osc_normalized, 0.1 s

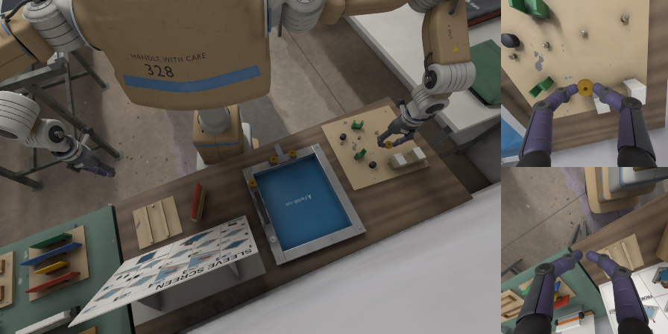R 260 -310 162, 0 0 -100, 20 98 0, 4, tips 0 -11 146, 0 10 146. L 165 612 69, 1 0 -100, -2 100 0, 20, tips 0 20 146, 0 -16 146. Base. Camera 570 178 836, -41 -5 -91, 3 100 -7

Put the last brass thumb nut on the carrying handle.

[0.000, 0.000, 0.000, 0.000, 0.000, 0.000, 0.92, 0.000, 0.000, 0.000, 0.000, 0.000, 0.000, 0.060, -0.085, 0.069, -0.001, 0.004, -0.025, 0.92, 0.000, 0.000, 0.000, 0.000, 0.000, 0.000, 0.000, 0.000, 0.000]
